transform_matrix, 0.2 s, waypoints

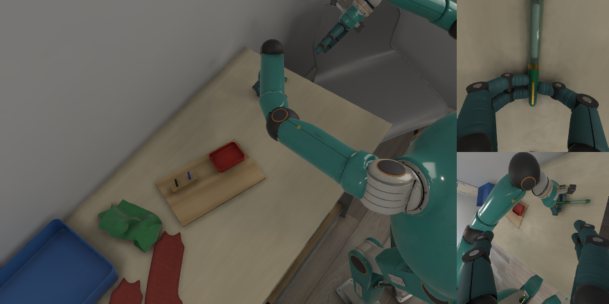R 562 35 1018, 8 74 -67, 46 -62 -63, 126, tips 0 -75 146, 12 74 147, -12 74 147. L 653 151 758, -1 0 -100, -93 -36 1, 8, tips 0 14 128, 12 -12 130, -12 -12 129. Base. Camera -163 768 2010, 48 -25 -84, -52 -85 -4
right matrix: 0.882 0.464 0.084 0.562 0.258 -0.622 0.739 0.035 0.395 -0.630 -0.669 1.018; gripper: 0.126; thumb: 0.000 -0.075 0.146; index: 0.012 0.074 0.147; middle: -0.012 0.074 0.147
left matrix: 0.364 -0.931 -0.005 0.653 -0.931 -0.364 -0.003 0.151 0.001 0.006 -1.000 0.758; gripper: 0.008; thumb: 0.000 0.014 0.128; index: 0.012 -0.012 0.130; middle: -0.012 -0.012 0.129
base: 0.000 0.000 0.000

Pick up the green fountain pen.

right matrix: 0.882 0.465 0.084 0.563 0.258 -0.622 0.739 0.036 0.395 -0.630 -0.669 1.018; gripper: 0.113; thumb: 0.000 -0.063 0.146; index: 0.012 0.062 0.147; middle: -0.012 0.062 0.147
left matrix: 0.364 -0.931 0.006 0.654 -0.931 -0.364 -0.008 0.151 0.009 -0.003 -1.000 0.762; gripper: 0.000; thumb: 0.000 0.001 0.121; index: 0.012 -0.002 0.125; middle: -0.012 -0.001 0.125
